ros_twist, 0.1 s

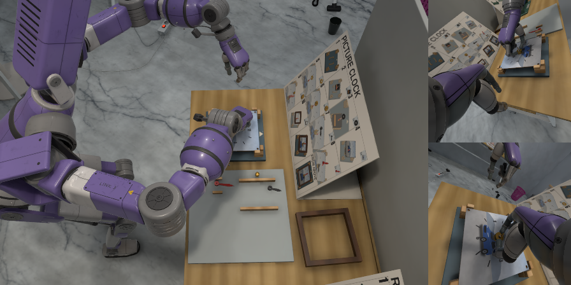R 585 -41 38, 0 0 -100, 65 76 0, 7, tips 18 31 106, 18 62 108, 7 43 68, -10 40 60. L 616 151 77, 0 -1 -100, -49 87 -1, 16, tips 15 -25 125, 15 -68 125, 6 -43 74, -10 -41 66. Base. Camera 441 -651 1043, 6 50 -86, 98 -18 -4

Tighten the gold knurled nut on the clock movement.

right_twist: {linear: {x: -0.003, y: -0.005, z: -0.001}, angular: {x: 0.00, y: -0.03, z: -1.57}}
right_gripper: {position: 0.000}
right_thumb: {thumb_x: 0.000, thumb_y: 0.000, thumb_z: 0.000}
right_index: {index_x: 0.000, index_y: 0.000, index_z: 0.000}
right_middle: {middle_x: 0.000, middle_y: 0.000, middle_z: 0.000}
right_ring: {ring_x: 0.000, ring_y: 0.000, ring_z: 0.000}
left_twist: {linear: {x: 0.000, y: 0.000, z: 0.000}, angular: {x: 0.00, y: 0.00, z: 0.00}}
left_gripper: {position: 0.015}
left_thumb: {thumb_x: 0.000, thumb_y: 0.000, thumb_z: 0.000}
left_index: {index_x: 0.000, index_y: 0.000, index_z: 0.000}
left_middle: {middle_x: 0.000, middle_y: 0.000, middle_z: 0.000}
left_ring: {ring_x: 0.000, ring_y: 0.000, ring_z: 0.000}
cmd_vel: {linear: {x: 0.000, y: 0.000}, angular: {z: 0.00}}
